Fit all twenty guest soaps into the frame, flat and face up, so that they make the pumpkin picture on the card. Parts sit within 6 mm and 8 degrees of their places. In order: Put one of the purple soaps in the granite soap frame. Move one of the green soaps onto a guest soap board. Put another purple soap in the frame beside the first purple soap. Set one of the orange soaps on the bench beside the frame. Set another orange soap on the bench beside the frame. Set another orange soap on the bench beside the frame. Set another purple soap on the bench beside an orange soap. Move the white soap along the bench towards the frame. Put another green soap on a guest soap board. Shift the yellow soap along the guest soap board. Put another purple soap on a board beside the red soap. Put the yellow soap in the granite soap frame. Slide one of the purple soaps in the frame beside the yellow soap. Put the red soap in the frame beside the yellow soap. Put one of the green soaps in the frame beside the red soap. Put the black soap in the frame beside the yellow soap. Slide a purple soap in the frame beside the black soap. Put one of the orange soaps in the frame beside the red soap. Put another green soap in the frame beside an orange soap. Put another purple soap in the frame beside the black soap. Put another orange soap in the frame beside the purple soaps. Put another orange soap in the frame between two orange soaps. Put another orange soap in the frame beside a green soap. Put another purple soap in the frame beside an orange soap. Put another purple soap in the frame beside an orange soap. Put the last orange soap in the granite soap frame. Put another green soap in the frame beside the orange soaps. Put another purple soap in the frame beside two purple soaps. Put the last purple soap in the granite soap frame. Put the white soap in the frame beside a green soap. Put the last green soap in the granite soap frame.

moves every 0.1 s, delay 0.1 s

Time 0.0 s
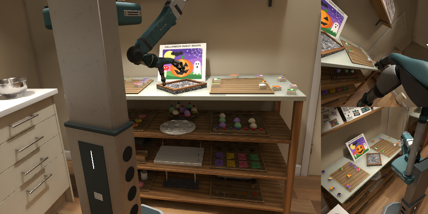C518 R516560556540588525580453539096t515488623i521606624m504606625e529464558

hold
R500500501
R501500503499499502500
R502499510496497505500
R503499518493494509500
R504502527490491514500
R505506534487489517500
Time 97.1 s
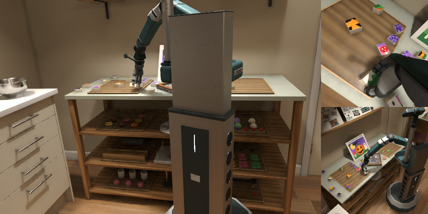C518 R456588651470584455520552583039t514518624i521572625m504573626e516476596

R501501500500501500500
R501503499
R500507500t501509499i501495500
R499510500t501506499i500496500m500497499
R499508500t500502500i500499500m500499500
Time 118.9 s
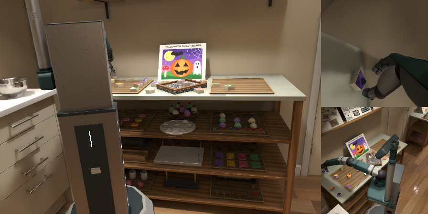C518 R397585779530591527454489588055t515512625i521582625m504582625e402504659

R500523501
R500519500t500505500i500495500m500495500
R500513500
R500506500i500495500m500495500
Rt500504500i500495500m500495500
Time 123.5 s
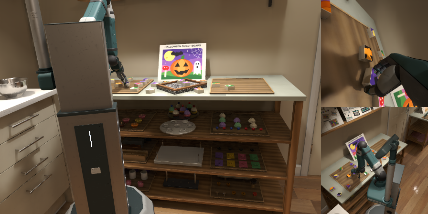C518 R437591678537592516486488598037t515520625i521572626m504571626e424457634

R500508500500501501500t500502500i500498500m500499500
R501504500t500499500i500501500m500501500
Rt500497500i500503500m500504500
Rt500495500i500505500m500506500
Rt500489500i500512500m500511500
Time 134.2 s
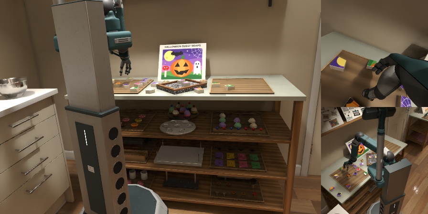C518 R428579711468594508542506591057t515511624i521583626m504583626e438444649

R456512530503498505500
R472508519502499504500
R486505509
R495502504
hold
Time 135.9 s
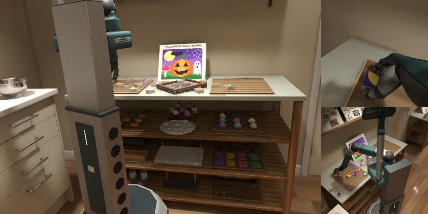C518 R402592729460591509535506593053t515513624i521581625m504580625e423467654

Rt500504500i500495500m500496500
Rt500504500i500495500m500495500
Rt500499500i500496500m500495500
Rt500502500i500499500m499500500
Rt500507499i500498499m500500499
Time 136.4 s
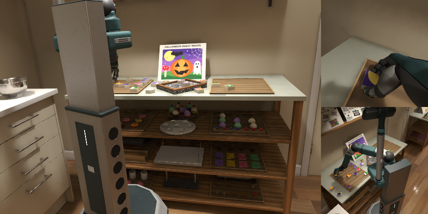C518 R403593729460591509535506593042t515517624i521574625m504574625e423468654

Rt501510499
Rt501510499i500496500m500497500
R500499499t500508499
R500494499t500507499i499494499m500496499
R500487500
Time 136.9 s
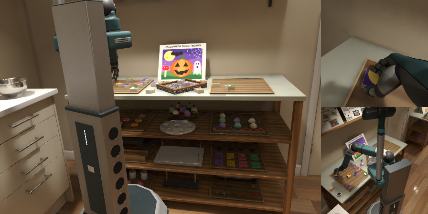C518 R403593729460591509535506593041t515519624i521575626m504575626e423467654

R501476500
R504470497500500500500
R513476491500502500500
R524487484500504500500
R539495475500506500500
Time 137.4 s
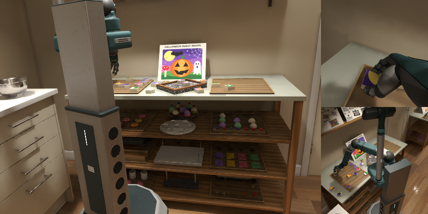C518 R405582727460591510537506593041t515518624i521574625m504574625e425456652

R550499468500508499500
R555500465500509500500
R556500464500511500500
R558500463499511499500
R560500463499512499500
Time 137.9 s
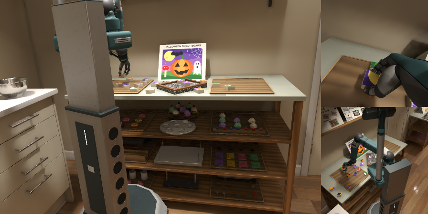C518 R431580710463591517551505586041t515518624i521574625m504574625e438448650

R561499462500513499500
R561500462500514499500
R561501462499515499500
R561502462499515499500
R562502461500516499500
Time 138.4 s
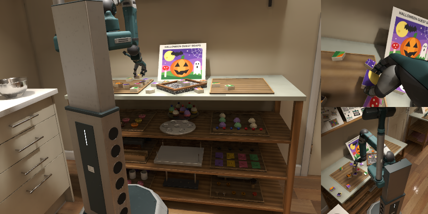C518 R462580689469592525571505570041t515518624i521574625m504574625e459444646

R562501460500516499500
R561500461499517499500
R559500463499516499500
R553500466499515499500
R545500471500512499500
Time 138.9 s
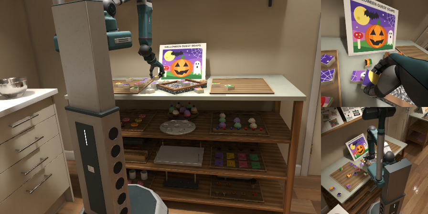C518 R494580669478592533589504546041t515518624i521574625m504574625e481444636

R530500481500508499500
R516501490500504500500
R507501496
hold
R502499499500500499500
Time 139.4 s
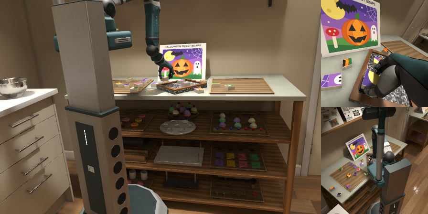C518 R507580660483592535594504534041t515518624i521574625m504574625e490444629

hold
Rt499508499i501496500m500498500
hold
R499502500499499500500
R499505500
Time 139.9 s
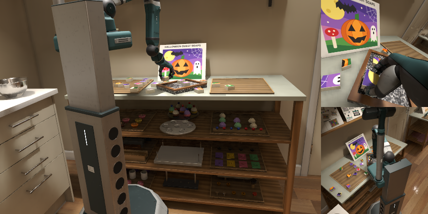C518 R507580660484592535594503534041t514519624i521574625m504575625e490444629

R499510500499499500500
R499514501499499499500
R500513500
R500510500500500500500
R499506500
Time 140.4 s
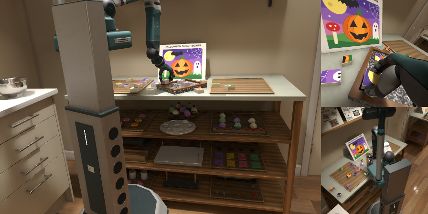C518 R507586660484593533593503536041t514519624i522574625m504575625e491449630

R498503500
R497501501
R497500501501500500500t501507499i499495499m500496499
R498500501
R498501500
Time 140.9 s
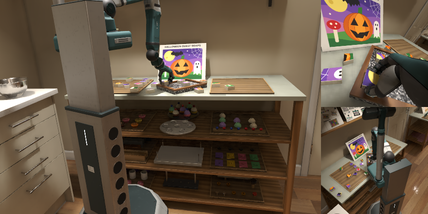C518 R506588660484593534593503536041t514519624i521574625m504575625e491451631

R499502500
R499502500t501505499i500496499m500498499
R499502500t500502500i500499500m500499500
R499502500t500499500i500501500m500501500
R499502500t499496500i500503500m500503500
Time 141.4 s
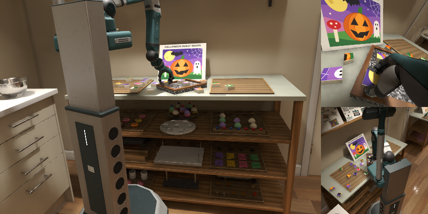C518 R506588660484593534593503536041t515519624i521575625m504575625e491452632

Rt500495500i500505500m500505500
Rt500492500i500508500m500508500
Rt500495500i500506500m500505500
Ri500503500
hold
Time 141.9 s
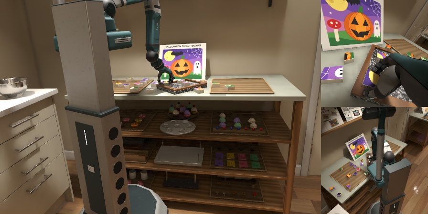C518 R505589660483593534593503536057t515511624i521583625m504583625e491453632

R500499500
R500493500t501500500
R501486500
R504481499499500500500
R508480497498501500500t500503500i500496500m500496500
R522487491497503500500t500505500i500497500m500499500
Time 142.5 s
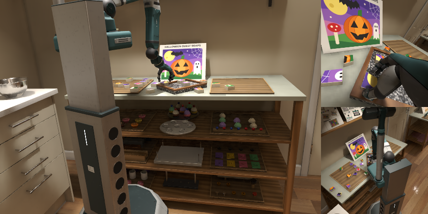C518 R506584660484593534593503536058t515511624i521584625m504583625e490447630

R538495484494504500500t500503500i500497500m500497500
R554498480492505500500t500503500i500498500
R565498476491505500500t499500500i500499500m500499500
R565499475491504500500t500499500
R557501476492503501500t500499500
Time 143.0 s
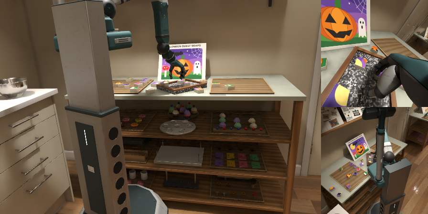C518 R525580653485596526595507529050t515515624i521580625m504580625e498442618

R538501483495502501500
R520501490497501500500
R508500494
hold
hold
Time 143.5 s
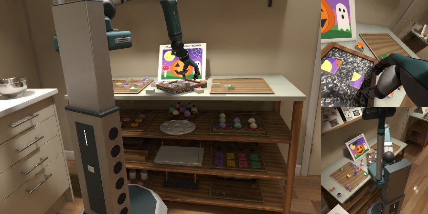C518 R546581643485597516596511524051t515514624i521580625m504580625e504443611

hold
R496501505500499500500
R492503511500497500500
R488507516500496500500
R487512519500495500500
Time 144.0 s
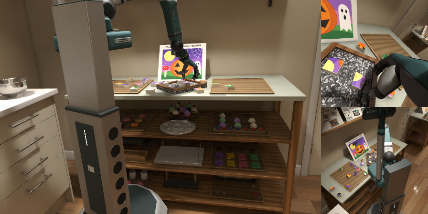C518 R544581645484598516596511526051t515514624i521580625m504580625e504443612

R492517514
R497520506t500505500i500495500m500495500
R499514501
R500506500t500505500i500495500m500495500
Rt500504500i500495500m500495500
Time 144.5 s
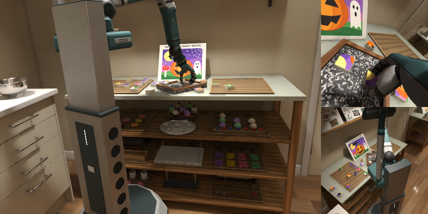C518 R541589651483597515594511531046t515516624i521577625m504577625e504451617

Rt500504500i500495500m500495500
Rt500504500i500495500m500495500
Rt500500499i500499500m500499500
Rt500504499i500498499m500499499
Rt500509499i500496499m500498499
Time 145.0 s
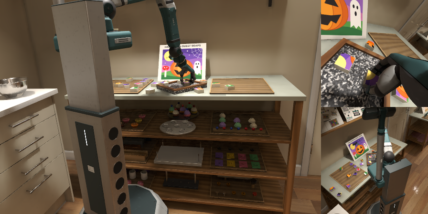C518 R541590651484597515595511531037t515519625i521571626m504571626e504451617

hold
Ri500495499m500497499
R499499500
R499493500
R499486500
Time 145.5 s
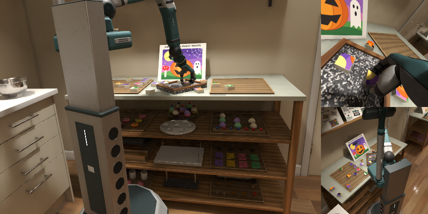C518 R541590651484597515595511531035t515521625i521571625m504572625e504451617

R497480500500499500500
R491478501
R473486501501497500500
R456496501501495500500
R447501500501493500500
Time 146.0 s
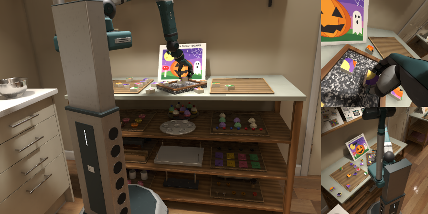C518 R535581651484597515594511533035t515521625i521571625m504572625e500442617

R447502499501492500500
R461501499500494500500
R478500500500497500500
R490500501
hold
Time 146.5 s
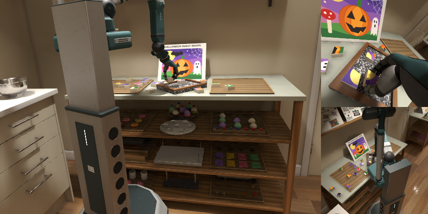C518 R514581651483597515590509543035t515521625i521571625m504571625e494440623

R499500501500500500500
hold
hold
R500502500
R500504500
R500508501
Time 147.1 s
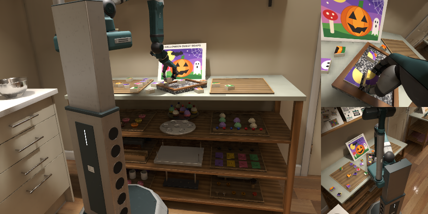C518 R512582651483597515590509543035t515521625i521571625m504571625e493440623

R500513501500499500500
R500513501
R499511500
R499506500
R498502500
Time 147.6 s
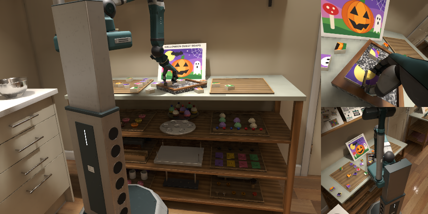C518 R512587651482597514589510544035t515521625i521571625m504571625e495446625

R498501501
R497501501
hold
hold
R500502499
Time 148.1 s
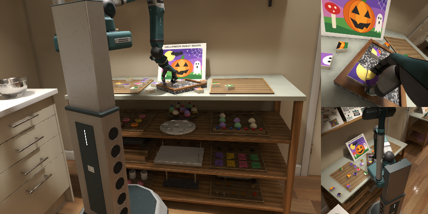C518 R511588652482597515589510544035t515521625i521571625m504571625e495447626

R501503499t501506499i500496500m500498500
R501502499t500502500i500499500m500499500
R500502499t500499500i500501500m500501500
Rt500497500i500503500m500503500
Rt500495500i500505500m500505500
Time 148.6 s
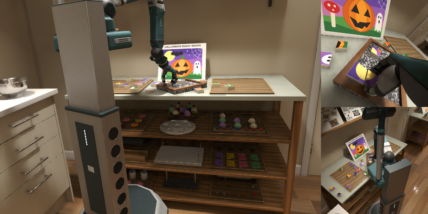C518 R511589651482597515589509544037t515520625i521572625m504572626e495448626

Rt500495500i500506500m500506500
hold
hold
hold
R500495500
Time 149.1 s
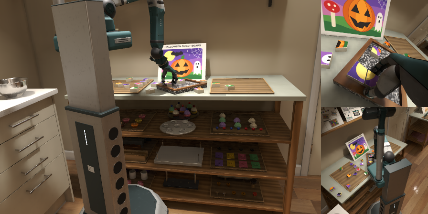C518 R511589651482597515589509544049t515515625i521578625m504579626e495448626

R499489500
R498484500
R496482502i500501500m500501500
R485488506501498501500
R473495512501496502500
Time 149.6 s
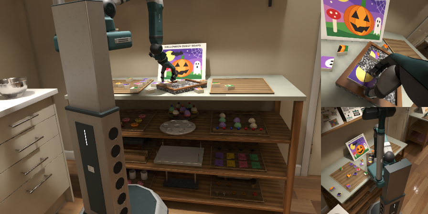C518 R510583652482597515589510545050t515514625i521579625m504579626e493442625

R459499520502493502500
R448500525502490502500
R440501527502489503500
R438501529503489504500
R443503526502490504500
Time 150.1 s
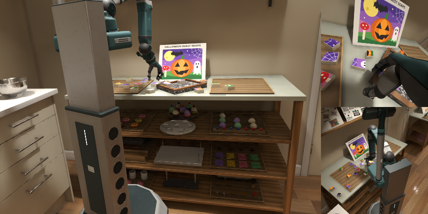C518 R484582664475596515580511559050t515514625i521579625m504580626e479441636

R453505522502492503500
R468505515502494502500
R482504507
R492502503500499501500
hold
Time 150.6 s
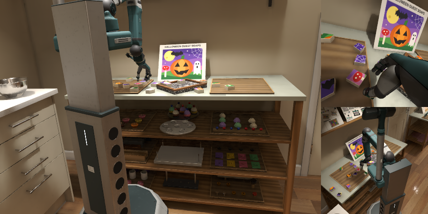C518 R467584672470594514572513568050t515514625i521579625m504580626e465444644

hold
hold
R495500505500499500500
R490501510500497500500
R484507515500495500500
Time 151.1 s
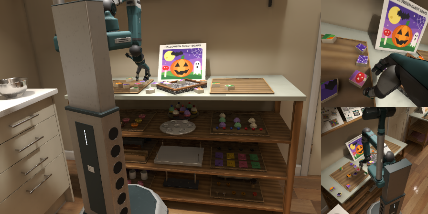C518 R465584674469594514571513569050t515514625i521579625m504580626e464444644

R481514517500494500500
R487519512
R496520506t500505500i500495500m500495500
R499514502501500500500
R500506500t500505500i500495500m500495500
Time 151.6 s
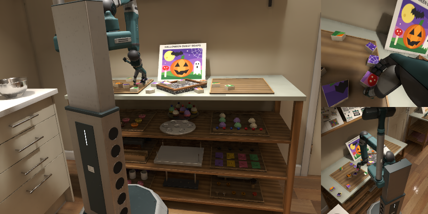C518 R459593680468594512567513573046t515516625i521577625m504577626e459452649

Rt500505500i500495500m500495500
Rt500505500i500495500m500495500
Rt500505500i500495500m500494500
Rt500502499i500499499m500499499
R500500500t500507498i500497499m501499499
Rt501510498i500496499m501498499
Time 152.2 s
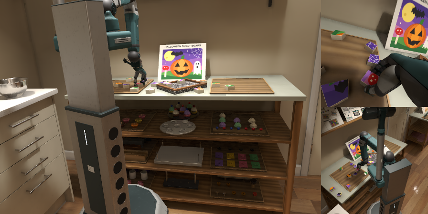C518 R459594680468594513567513573036t515520625i521571626m504571626e459453649

Rt501509498
Ri500495499
R500499500t500507499m500496499
R500495500
R500491500
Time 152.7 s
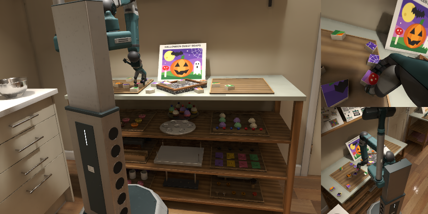C518 R459594680468594512567513573035t515522624i521571625m504573626e459453649

R500487499499499500500
R500486498499497498500
R497491493498490494500
R494497488496483491500
R491500485494478488500
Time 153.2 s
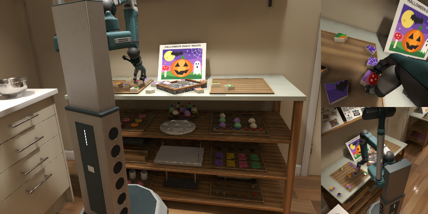C518 R459588679470595510564512576035t515521624i521571625m504572625e458447648

R491500485494476488500
R493499489496482491500
R495499494498490495500
R497500497499495498500
hold
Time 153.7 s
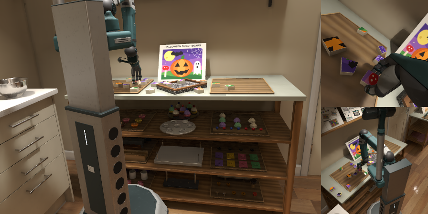C518 R456588671489599494534510593035t515521624i521571625m504572625e455445647

R500500500
hold
Rt501508499
R500501500
R500503500
R500507500
R500509500t501506499i500496499m500497499
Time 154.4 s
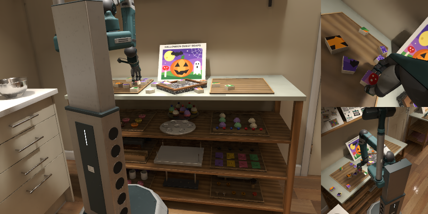C518 R456589671490599493533510594035t515521624i521571625m504572625e455446648

R500507501t500502500i500499500m500499500
R500503500t500499500i500501500m500501500
R500501499t500497500i500503500m500504500
Rt500495500i500505500m500505500
Rt500492500i500509500m500508500
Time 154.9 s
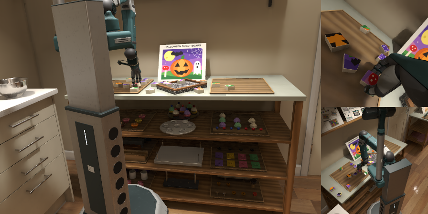C518 R455592671490599493533510594039t515520625i521573625m504574626e455449649

hold
hold
R500502500499499500500t500499500
R500503500498498500500
R500503499497498500500
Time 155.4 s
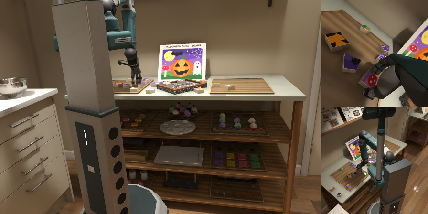C518 R455592671490599492533511594054t515512625i521581625m504581626e455449649

R500502499497498500500t500506500i500495500m500495500
hold
R500501500i500495500m500494500
Rt500504500i500495500m500494500
Rt500504500i500495500m500494500
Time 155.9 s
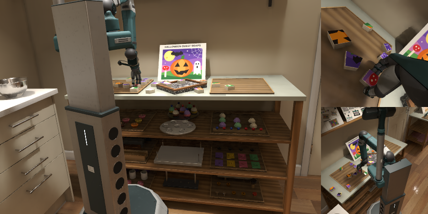C518 R455593671490599488531514594044t515517625i521577625m504577626e455449649

R500500500t500504500i500495500m500494500
Rt500504500i500496500m500494500
Rt500499499i500495500m500500499
Rt500504499i500499500m500498499
Rt500509498i500498499
